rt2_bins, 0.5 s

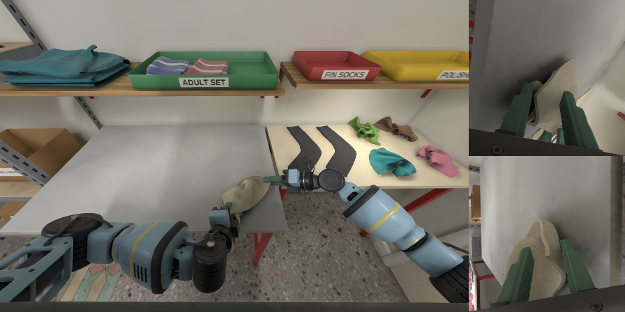R 552 -132 798, 33 80 -50, 21 -58 -79, 32. L 431 18 796, 80 -16 -58, 60 15 79, 32. Base. Head 0 46. Camera 200 0 1298, 70 0 -72, 0 -100 0

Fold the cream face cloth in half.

0 128 127 128 128 128 128 225 127 128 127 128 128 129 232 128 128 128 128 128
